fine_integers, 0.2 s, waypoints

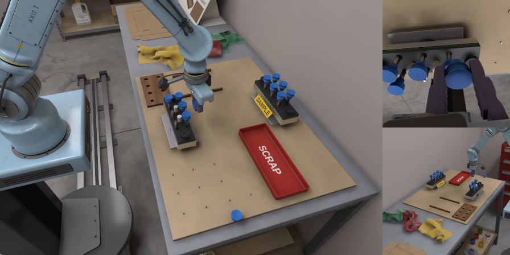R 534 -52 169, 0 0 -100, 14 -99 0, 26. Base. Camera 368 -617 683, 18 66 -73, 96 -27 -2
53415,-5165,16935,31322,2161,31,2558,0,0,0

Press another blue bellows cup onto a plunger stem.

49861,-1733,16835,31381,929,30,1591,-3,-16,0
